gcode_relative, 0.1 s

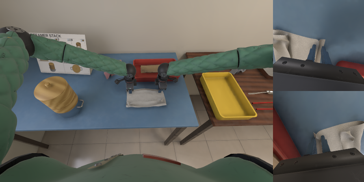R 656 -171 13, 0 0 -100, -100 -5 0, 19. L 648 46 13, 0 0 -100, 100 4 0, 19. Base. Head 0 55. Camera 136 -1 752, 57 0 -82, 0 -100 0

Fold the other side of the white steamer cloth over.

T1 G91 G1 X-1.1 Y0.0 Z0.5 A-0.1 B0.1 C-0.3 S16.3
T2 G91 G1 X-1.4 Y0.1 Z0.0 A0.0 B0.0 C0.0 S16.2
